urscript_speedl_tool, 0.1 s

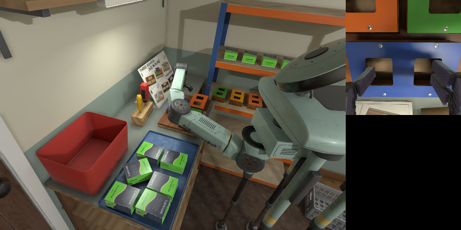R 80 713 1079, 0 100 1, -34 1 -94, 96. Base. Camera 788, 4 60 80, 100 -6 0

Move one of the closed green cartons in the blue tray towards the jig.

speedl(in_tool([-0.002, 0.009, -0.042, 0.00, 0.00, -0.09]), a=5)
rq_move(51)
set_base([0.000, 0.000, 0.00])
